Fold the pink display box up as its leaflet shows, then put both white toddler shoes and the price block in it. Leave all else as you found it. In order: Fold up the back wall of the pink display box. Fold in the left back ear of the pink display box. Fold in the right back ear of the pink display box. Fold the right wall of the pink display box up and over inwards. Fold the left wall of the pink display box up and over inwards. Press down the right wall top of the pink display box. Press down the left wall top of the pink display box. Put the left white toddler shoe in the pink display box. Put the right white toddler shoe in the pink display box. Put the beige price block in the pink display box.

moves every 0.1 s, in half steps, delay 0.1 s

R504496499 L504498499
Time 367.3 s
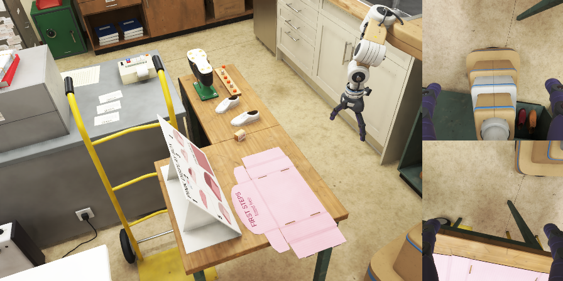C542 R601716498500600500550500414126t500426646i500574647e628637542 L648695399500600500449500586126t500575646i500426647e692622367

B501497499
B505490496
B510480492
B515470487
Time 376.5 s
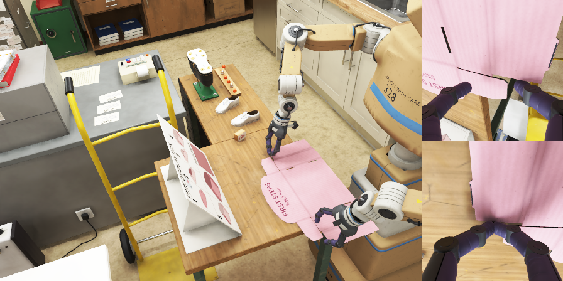C542 R531748506472596491531500405000t500496645i500506646e559653557 L562746409460587529528542414053t500535646i500466647e637673364

hold
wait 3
R504476499498500500500 L498482500
R511456494496500499500 L494466499502500500500
R539462478489496498500 L484460501513502502500
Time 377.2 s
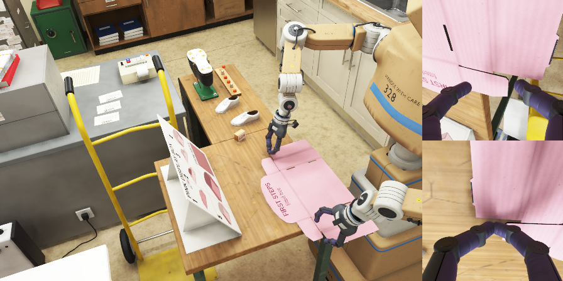C542 R532743505472596490531499405000t500496645i500506646e560650559 L561743409460587530528542414053t500535646i500466647e637672364

R569482466484494499500 L476466501521504502500
R585494457479492498500 L471478497527506503500
R594496451477492498500e498514500 L467486498531506504500
R598498450475492497500e497516494 L467492500531506504500
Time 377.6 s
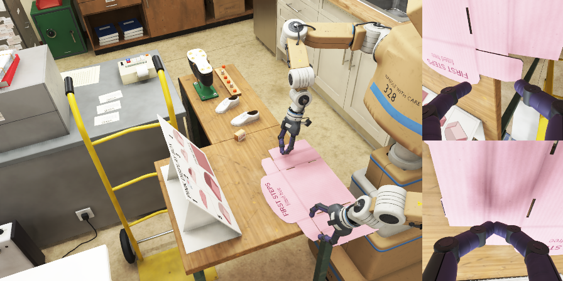C542 R548741496474593475536486408000t500496645i500506646e560651561 L555738409460579547524558422053t500535646i500466647e636672364

R599496452475492497500e498518492 L469494500529506504500
R599496452475492497500e495522483 L470494502531506504500
R598496450475490497500 L470492502531504504500
R591504454479492498500 L468496504531504504500
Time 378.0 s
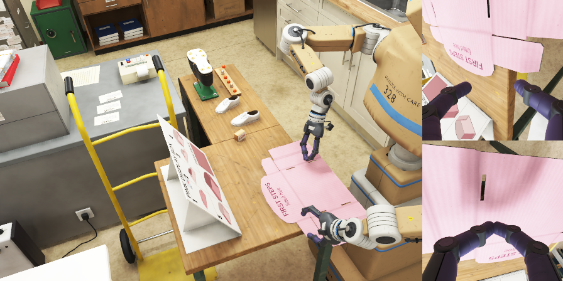C542 R568741484477588458541469414000t500496645i500506646e559655556 L548736409461565565520575437053t500535646i500466647e630675369

R583508457481494498500 L467498506529506504500
R565518467487496498500 L467504519525504503500
R546526477 L469510530517502503500
R526524487 L478514535509500502500
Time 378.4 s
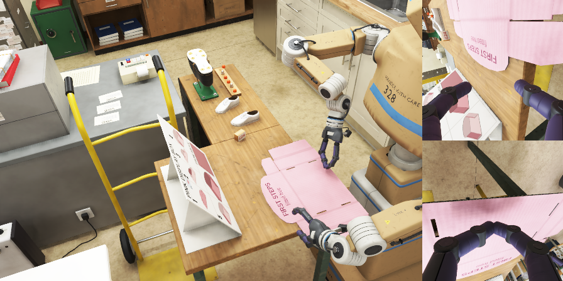C542 R582745476480584449543461419000t500496645i500506646e560663546 L540738413463551577516586451053t500535646i500466647e618678385

R510518498 L490514531
R502514502 L498508519
R500510502 L500500512
L497496527500500500500
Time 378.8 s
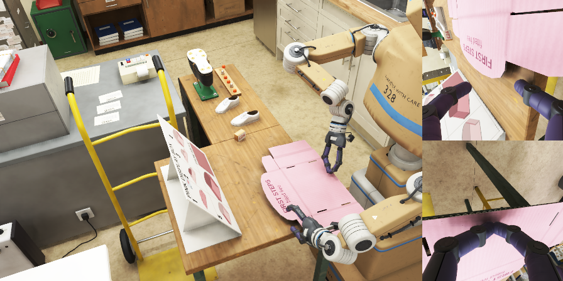C542 R583749476480584449543461419000t500496645i500506646e560667546 L538740417462550578516586452053t500535646i500466647e616680389

L491496549
L489496557
R502494500 L489496551
R495480493 L496496533
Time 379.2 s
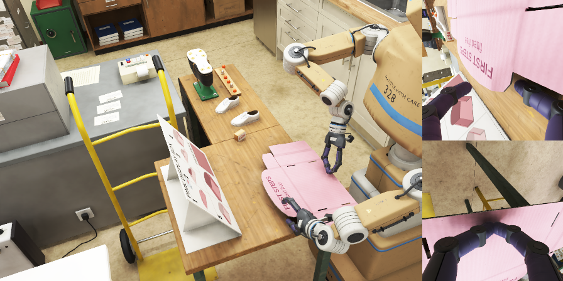C542 R583749476480584449543461419000t500496645i500506646e560667546 L535740427463550578516586452053t500535646i500466647e614680393

R486464480
R467462455e501464484
R450472432e503472475
R442486422
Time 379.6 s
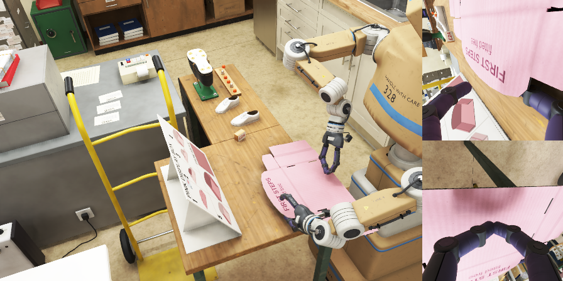C542 R574742465480584449543461419000t500496645i500506646e560661543 L535740428462550578516586452053t500536646i500466647e614680393

R445498425
R464514450
R483524477
R495526495
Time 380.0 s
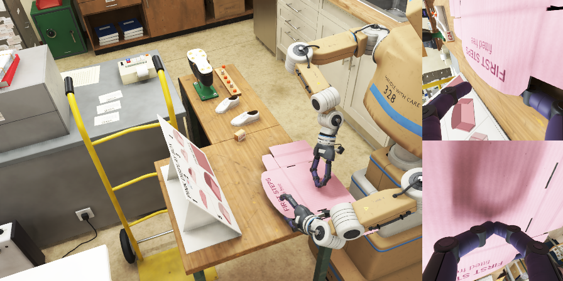C542 R568745456480584450543461418000t500496645i500506646e562664537 L535740428462550578516586452053t500536646i500466647e614680393

R500520500
R502518502
R502518502 Lt500498500
R504516501t500524485
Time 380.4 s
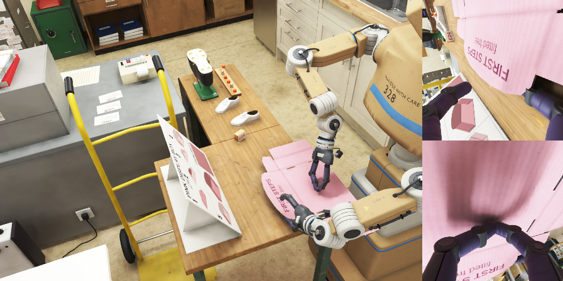C542 R567748455479583449543461419000t500498643i500507646e562666537 L535740428462550578516586452056t500539646i500466647e614681393

Lt500496500
Lt500495499
Lt500494499
Rt500522486 L505492503
